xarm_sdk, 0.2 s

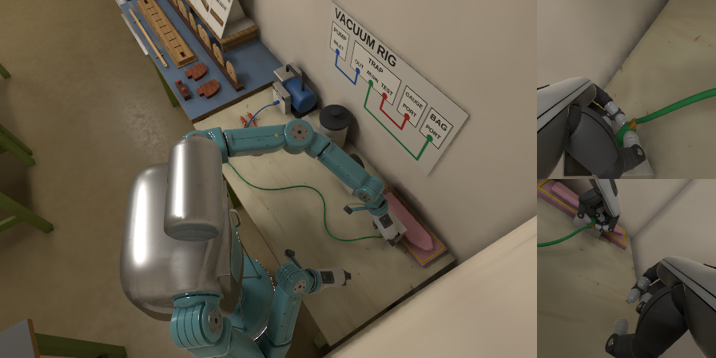R 431 -128 94, 12 1 -99, 99 2 12, 14, tips 17 26 106, 17 68 108, 6 43 74. L 644 24 35, 17 8 -98, -44 90 0, 2, tips 20 -35 105, 18 -59 108, 7 -45 63. Base. Camera 278 -357 1179, -1 50 -87, 99 -9 -6
right.set_servo_cartesian([430.8, -127.7, 93.7, 172.9, -0.2, 91.2])
right.set_gripper_position(126)
right.move_thumb(16.8, 26.4, 106.0)
right.move_index(17.1, 67.9, 107.6)
right.move_middle(6.5, 43.4, 74.0)
left.set_servo_cartesian([644.2, 23.6, 34.8, -180.0, 10.8, -154.1])
left.set_gripper_position(20)
left.move_thumb(19.9, -34.9, 105.3)
left.move_index(18.1, -59.2, 108.0)
left.move_middle(6.5, -45.2, 62.6)
base.move(0.0, 0.0, 0.0)

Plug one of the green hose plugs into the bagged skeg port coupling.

right.set_servo_cartesian([431.6, -127.2, 93.3, 173.0, -0.1, 91.2])
right.set_gripper_position(123)
right.move_thumb(16.8, 26.0, 106.2)
right.move_index(17.7, 68.4, 107.6)
right.move_middle(6.5, 43.3, 73.4)
left.set_servo_cartesian([651.3, 30.5, 36.9, -179.9, 11.0, -153.6])
left.set_gripper_position(2)
left.move_thumb(19.0, -50.8, 96.4)
left.move_index(22.0, -43.3, 98.2)
left.move_middle(6.5, -45.2, 62.5)
